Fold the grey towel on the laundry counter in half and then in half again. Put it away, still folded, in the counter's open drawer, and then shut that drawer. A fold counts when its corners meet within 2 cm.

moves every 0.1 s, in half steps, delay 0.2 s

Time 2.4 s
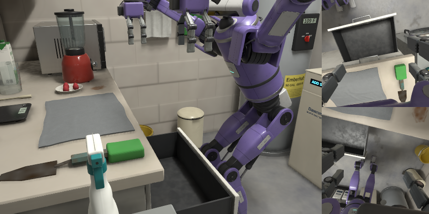C522 R471541546500600500469500595128e489497626 L523534454500600500531500405128e606489457

hold
R500506500e492518497 L500504500e498510494
R500518500e476552494 L498518500e495532484
R498534500e466582492 L498534498e492554477
R496548498500500498500e465594490 L496546498e492566475
R498556498e467596488 L498554500500500498500e492570475
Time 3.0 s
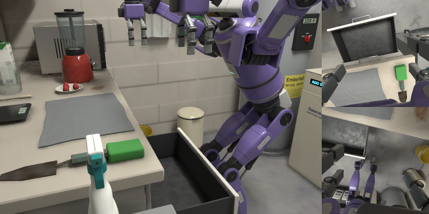C522 R471545546500600500469500595128e484507626 L523538454500600500531500405128e605496454

R500552500e473586488 L500552502e493564479
R500544500e479572490 L502544500e495558484
R500538500e483564491 L500538500e495554486
R500538500e485562489 L500538500e493554487
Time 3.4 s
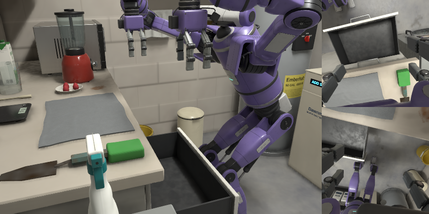C522 R471556545501600500469501595128e478526624 L523549454501600500531500405128e604510450

R500542500e483566489 L500540500e493558485
R500540500e485562489 L500540500e493558485
R500538500e488550493 L500538500e493558485
R502532500e490540495 L502532500500500500500e493556487
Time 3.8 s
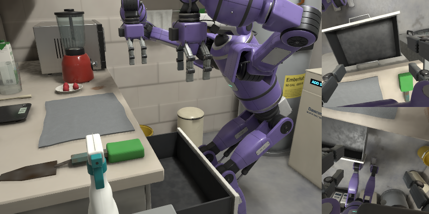C522 R470565545501600500469500595128e475540622 L523558454500600500531500405128e602523446

R502518500500500502500e494526496 L502518500e494544494
R502504502 Le498522498
R502496502 L502500502500500500500
hold
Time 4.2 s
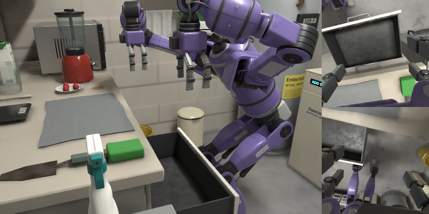C522 R471570545500600500469500595128e474546621 L523562454500600500531500405128e601531445

hold
hold
R478512492498536502485e511470513 L462514499498534506486
R459518487496570506470e521446519 L426526499493568512471
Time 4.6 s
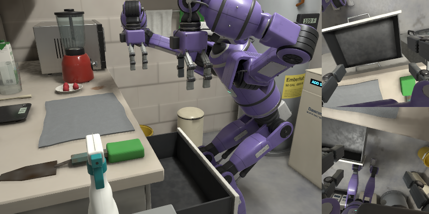C522 R471569546500600500469500595128e474545621 L523562454500600500531500405128e601532445

R449520486493582508500e515462513 L412532500489580513500
R449522484491584507460e504490502 L410532500487580515460
R447522482489582507465e500500500 L406534497485580513460
R445522482489580507468e498502494 L402534497483578513460
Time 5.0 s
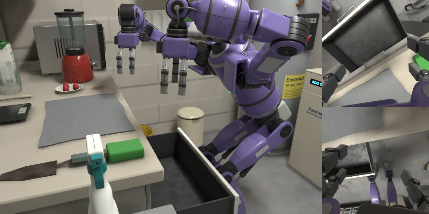C522 R463573543495600498518503598112e476538623 L509567454492600496484495401125e596526448

R445522484488580505500e497506492 L402532499481578513468
R445524482486578505480e497506492 L404532499477580512474
R443524482486578505500e497506490 L400534499475582512500
R447522482488572505500e497506486 L404534499477576510500
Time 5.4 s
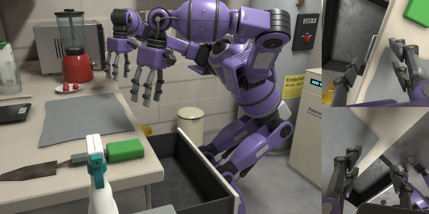C522 R449578539488599495576512564063e476539621 L485575454480598491427479435063e582521454

R467514490492544503500 L438522500487546507500
L476506500496516506500
R502498500498502502500
hold
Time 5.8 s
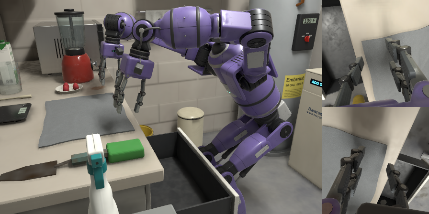C522 R442581536484599494593517534056e475540619 L472580454472596489410470467056e573521456

hold
R498502500
hold
R502516502500500500487 L502516500500500500487
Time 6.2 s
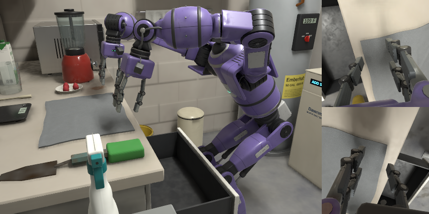C522 R442581536484598493593517534056e475540619 L472580454471595489411469467056e574521456

R500546502 L504548502
R498564502502500500486 L502566502
R498558502 L500558500
R502542502 L502542500
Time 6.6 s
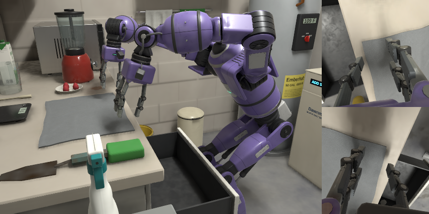C522 R442589537484598494593517534056e474544621 L472588454471595489411469467056e574523454

R502530502 L504530502
R500520500 L500518502
L498512498
hold
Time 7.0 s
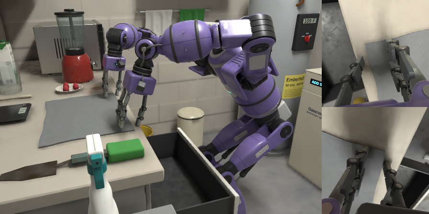C522 R442595537483598494592518534042e473547622 L473595455472595489411470467043e573524453

hold
hold
L496510498
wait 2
R490508497500500500486 L490510495500500502485
R484508495500500500472 L482510493500500502471
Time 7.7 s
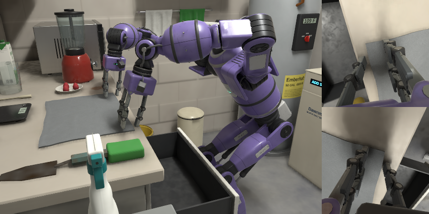C522 R442596537484599494593517534042e473547621 L473595455472595490411470467043e573525453

R480510493 L479512490
R478512492500500502465 L479516490498500502465
R478512492 L479518490
R482510495 L481520491500500502500
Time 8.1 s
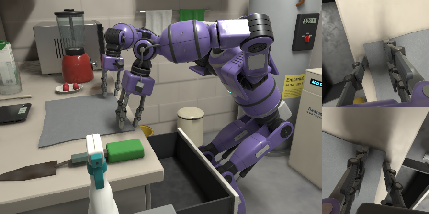C522 R440596536484599494593517534027e473547620 L471594454472595490410470467043e571524454

L487516491
R496504498 L494506496
L496506496498500502497
R496506500500500498495
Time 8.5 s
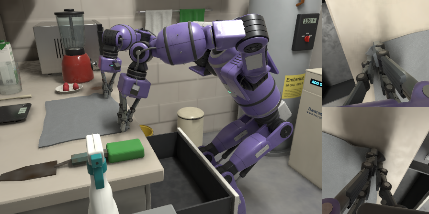C522 R438597536483598494592518534006e473548619 L468596453472595490411470467007e569525455

L498504498500500500500
R498506500500500500500
hold
hold
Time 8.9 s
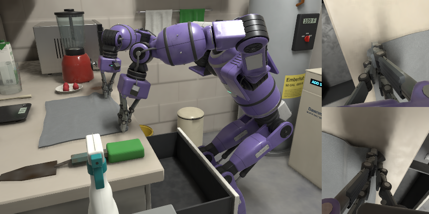C522 R438597535484599494593517534006e473548619 L468597453471595489411469467000e569525455

hold
hold
hold
hold
hold
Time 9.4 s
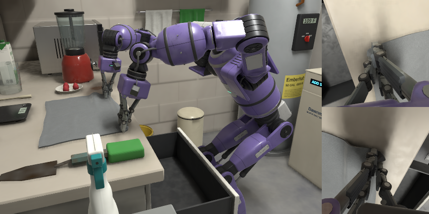C522 R437597535484598494592518534004e473548619 L468597453471595489411469467000e569525455

hold
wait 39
R500500502 L500498498
R502472502 L502470500
R506442504e510464497 L506438500
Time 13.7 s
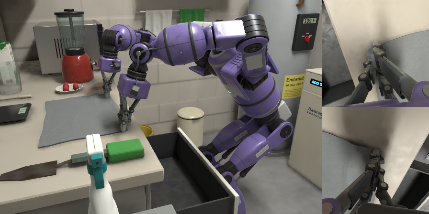C522 R438597535484598493592518534000e473548619 L468597453471595489411469467000e569525455

R514416507500500502500e514456499 L514416503498500504500e526490498
R519408509500500504500e516456503 L522410508497500508500
R525406510500500504500 L528408508495500510500
R527402512498500506500 L529404510495500512500
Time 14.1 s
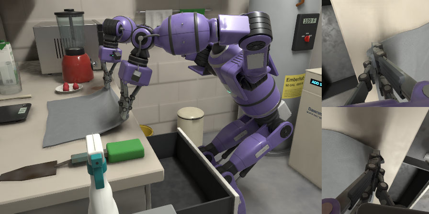C522 R440581536483598493592519534000e475540619 L471581454468594489412466468000e574523454

R531402512498500506500 L533402512495500512500
R531408512500500506500 L531408510495500510500
R518444507500500504500 L520442505496500506500
R504482502
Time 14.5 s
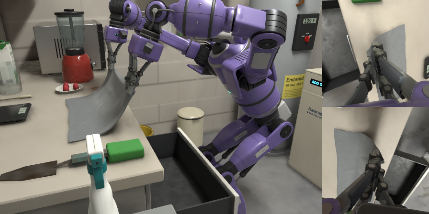C522 R447560539478597491591524533000e479530620 L477560456460590486415457469000e584521453

hold
hold
L500500498500500500500
hold
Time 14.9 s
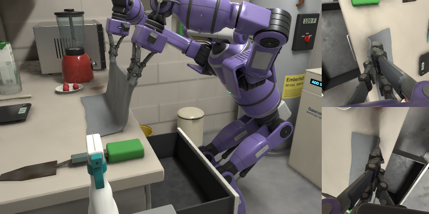C522 R447557539478597491591524533000e480529620 L478558457459590485415456469000e585521453

hold
R498504500
hold
hold
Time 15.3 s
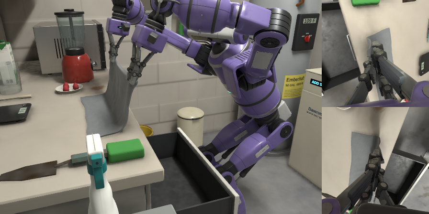C522 R447557539478597491591524533000e480529620 L478558456459590485416456469000e585521453

R469532488494500504500 L469530486497500508500
R438562476485502507500 L438560474495500514500
R426580473483502507500 L426580469493500514500
R434582475483500509500e483546517 L432582471493500516500
R447582480485500509500e485544517 L446582474495500516500
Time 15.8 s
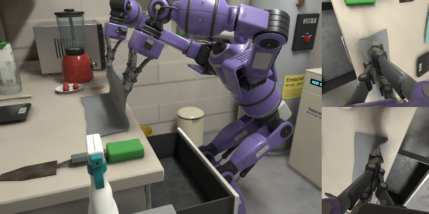C522 R439565535475596485591529531000e477536621 L470566453454587483418451470000e580522453

R457582483487502507500e487544517 L457582479495502514500
R463574485492500505500 L463572483
R469560488496500502500 L469558486
R473550490 L473548488500500502500
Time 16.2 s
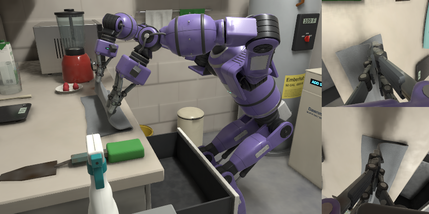C522 R428582531470592476589536527000e474545623 L458583448446582480423442473000e575525452

R474546492498500500514 L477544488500500502514
R478528494 L481524491
R480506497500500502534 L486500495500500500534
R482492497 L488488497
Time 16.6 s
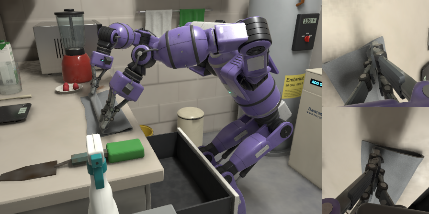C522 R423592529470592475589536526000e473549621 L453593446445581480424442472000e569527453

R484490495500500500540 L484484495498500502540
R480494493500500500540 L482488495498500502525
R478494494500500500532 L482488495500500500508e486506503
R486484495 L490480495
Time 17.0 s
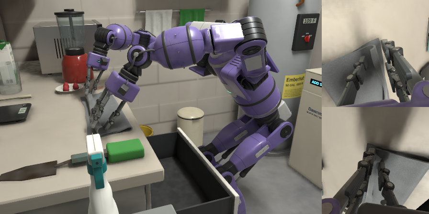C522 R419591528470592475589537526034e472549618 L449590445445581480424441473054e567526455

R498468498 L496468498
R506446500 L504448502
R508436503 L508436505
R504456502 L506454502
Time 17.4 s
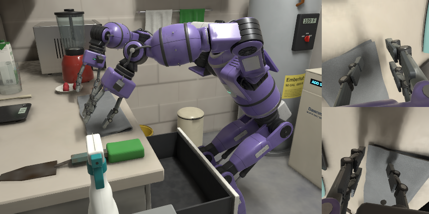C522 R417587527470592475589537526056e473548616 L448586444445581480424441473056e566527455

R502486500
R498502500
L498502500
hold
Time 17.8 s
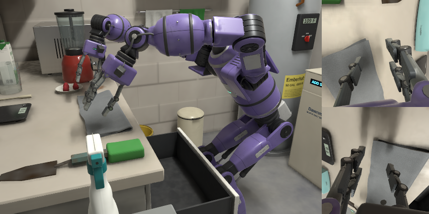C522 R418578528470592475589537526056e474544615 L449577444445581480424441473056e567525456

hold
R504502504512466501500 L545496485498500498500
R507506509524432502500 L592492470498500494500
R511504509526418502500e501496482 L613490462498498494500
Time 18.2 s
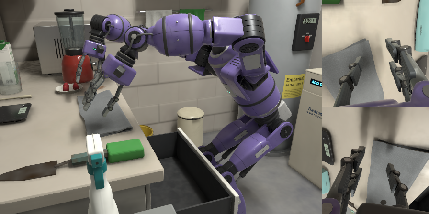C522 R418578528470592475588537530056e474544615 L450577444445581480424441473056e571525454

R511504509524416500503 L613492464499498492500
R509506515522416500500 L609494465497500490500
R509508515520416499500 L609494463497500490500
R511506515516416497500 L611492464499500492500
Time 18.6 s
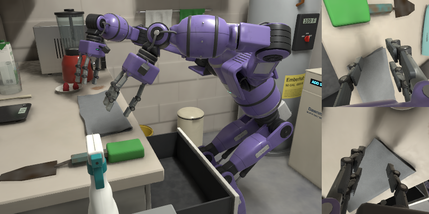C522 R420579530485596478553527581056e474544611 L473574437449583478421444474056e591536443

R513506515512416495503 L611492464499498492500
R513508515510414495500 L611494464497498490500e536602474
R509508517508420497500 L609494463497498488500e529592484
R507504511504450498500 L611492464497498488500e525578492
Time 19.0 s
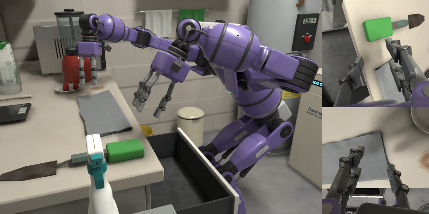C522 R422580533498598483502517599060e473546607 L494573430452584477419447475056e600555435

L611492464497500490500e530562496
L613494464499500488500e546536503
L605492465499498490500e558512508
L568496479499498492500e538500505
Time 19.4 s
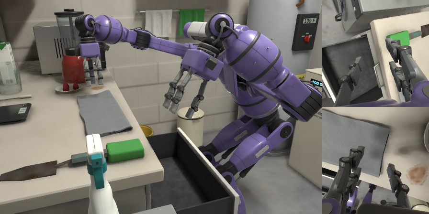C522 R423581535505599487465514592060e474546604 L521571421457587474416452476056e610576433

hold
L500498498
hold
hold
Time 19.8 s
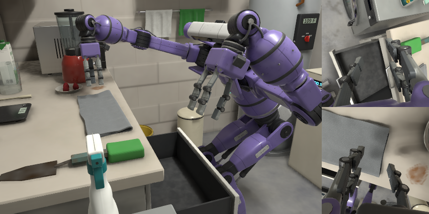C522 R423582535505599487465514593060e474546603 L532570418461588474414455476056e615576434

L502502500
R498518500500500500486
R500546496
R500560496500498500500
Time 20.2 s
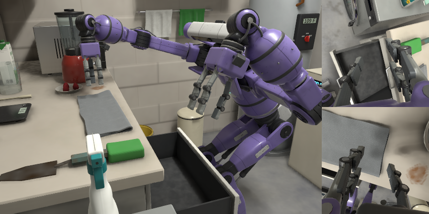C522 R424581535505599487465514593060e474546603 L533570418461588473414455476056e615576434

R500554498
R500540500
R500528500
R502518498500500500485
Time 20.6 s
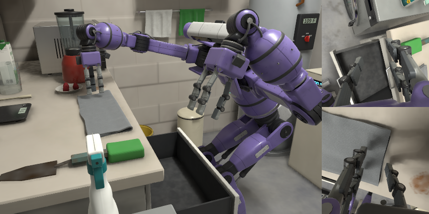C522 R424592535505599487464514592045e472552606 L533570418461588474414455476056e615576434

R505510490
R505508484500500498490 L498500500
R505506482500500498490
R505508482500500500490
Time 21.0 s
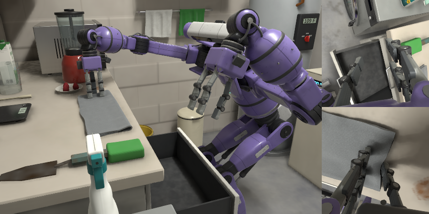C522 R424596533505599487464514592029e471554606 L533570418461588473414455476056e615576434

R505508482502500500490
R505508486502500500491
R503508492500500500494
R500508498500500500495
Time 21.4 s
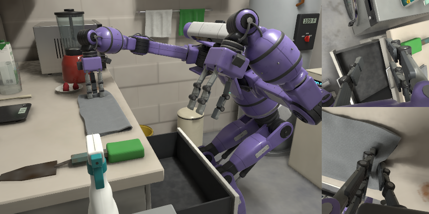C522 R425596530506599487464514592010e472554603 L533570418461588473414455476056e615576434

hold
hold
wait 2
R500508500502500500490
hold
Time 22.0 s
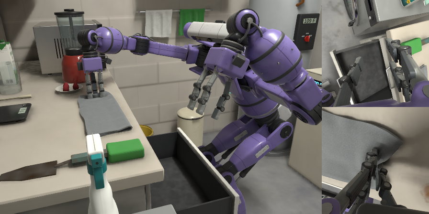C522 R426596530505599487464514592005e472554604 L533570418461588473414455476056e615576434

R498492506
R493464512
R491438519498500500500
R492422526494500502500
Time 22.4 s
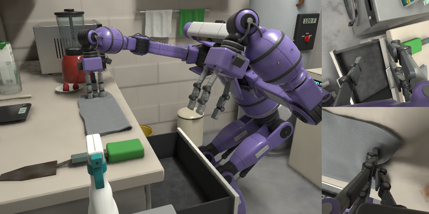C522 R426595530505599487464514592003e472554604 L533570418461588474414455476056e615576434

R490418535490500505500
R487416541485498507500
R485416545483498507500e511464551
R485416547481498509500
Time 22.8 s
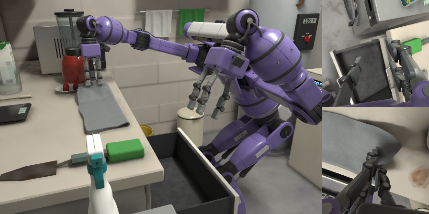C522 R423578536503598481464518591002e473545609 L533570418461588474414455476056e615576434

R485414545481498509500
R485416545481498509500
R483416547483498509500
R483414547481498509500 L500500500
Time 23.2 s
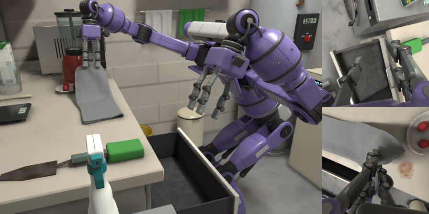C522 R420559546497595468461528587002e476539619 L533570418461588474414455476056e615576434

R488434535486500505500
R495468518494500504500
hold
hold
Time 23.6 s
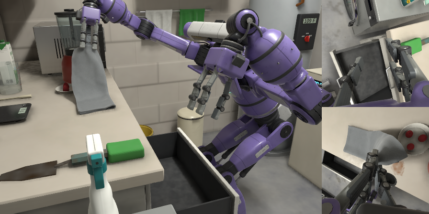C522 R417543555493590457459537583002e478535623 L533570418461588473414455476056e615576434

hold
hold
hold
hold
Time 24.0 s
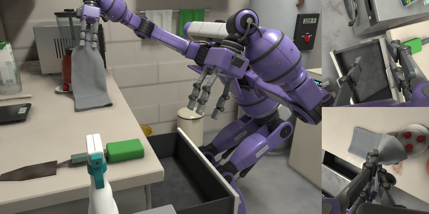C522 R417543555493590457458536583002e478535623 L532570418461588474414455476056e615576434

hold
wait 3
R507526462504498496500
R515550427509498493500
R518564409511498493500
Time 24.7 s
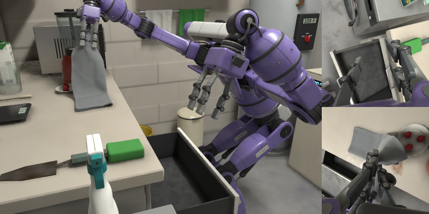C522 R417544555493590458458536583002e477535621 L533570418462588473414455476056e615576434

R516562415511498493500 L500502498
R515564423509498493500
R513568429506498494500
R508574436506498496500
